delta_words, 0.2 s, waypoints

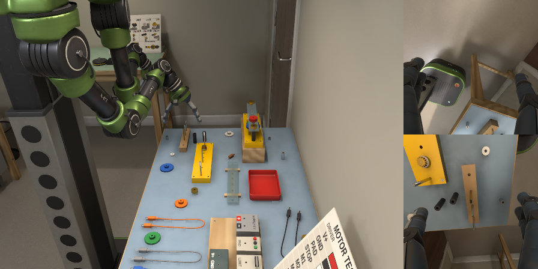R -122 717 1338, 0 100 0, -100 0 8, 126, tips 0 -74 146, 12 74 147, -12 73 147. L -296 737 1673, -1 100 -1, 96 1 26, 126, tips 0 75 145, 12 -74 147, -12 -74 147. Base. Camera 851, -3 51 86, 100 5 0

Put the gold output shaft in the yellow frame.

R down 1 close 6t500508500i500491500m500492500 L right 0 tipaway 0 B500500500
